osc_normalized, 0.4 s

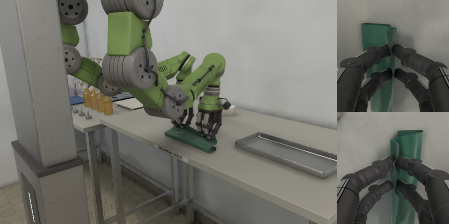R 443 -85 929, -12 0 -99, -99 0 12, 0, tips 19 -3 147, 18 9 148, -18 7 149, -18 -8 148. L 446 75 930, -12 0 -99, 99 0 -12, 0, tips 19 6 147, 18 -7 149, -18 -5 148, -18 9 148. Base. Camera -327 -847 1321, 59 76 -27, 78 -62 -4

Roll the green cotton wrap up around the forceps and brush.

[0.055, 0.001, -0.049, -0.004, 0.225, -0.001, 0.99, 0.000, 0.000, 0.000, 0.000, 0.000, 0.000, 0.000, 0.000, 0.000, 0.000, 0.000, 0.000, 0.044, 0.008, -0.044, 0.001, 0.219, -0.001, 0.99, 0.000, 0.000, 0.000, 0.000, 0.000, 0.000, 0.000, 0.000, 0.000, 0.000, 0.000, 0.000, 0.000, 0.000, 0.000]
